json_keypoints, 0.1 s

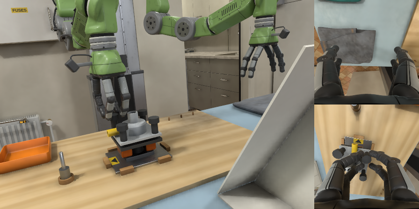R 534 -175 129, 0 0 -100, -98 -19 0, 10, tips 19 -13 147, 18 13 147, -18 13 147, -18 -14 147. L 478 386 153, 0 0 -100, 0 -100 0, 126, tips 18 74 147, 18 -74 147, -18 -74 147, -18 74 147. Base. Camera 1091 -290 280, -89 38 -25, 41 91 -9
{"right": {"points": [534.1, -174.5, 248.6, 549.2, -172.0, 128.6, 519.3, -177.7, 128.6], "thumb": [18.7, -13.1, 146.6], "index": [18.4, 13.3, 146.8], "middle": [-18.4, 13.2, 146.7], "ring": [-18.4, -13.6, 146.8]}, "left": {"points": [478.6, 386.2, 273.1, 478.4, 313.1, 153.1, 478.3, 459.2, 153.1], "thumb": [18.4, 74.0, 146.6], "index": [18.4, -74.1, 146.5], "middle": [-18.4, -74.1, 146.5], "ring": [-18.4, 74.1, 146.5]}, "base": [0.0, 0.0, 0.000]}

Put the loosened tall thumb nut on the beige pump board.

{"right": {"points": [534.6, -174.4, 248.0, 548.7, -179.6, 128.0, 520.3, -170.1, 128.0], "thumb": [18.8, -13.2, 146.6], "index": [18.4, 13.4, 146.8], "middle": [-18.4, 12.9, 146.7], "ring": [-18.4, -13.8, 146.4]}, "left": {"points": [478.6, 386.1, 273.0, 478.3, 313.1, 153.0, 478.3, 459.2, 153.1]}}
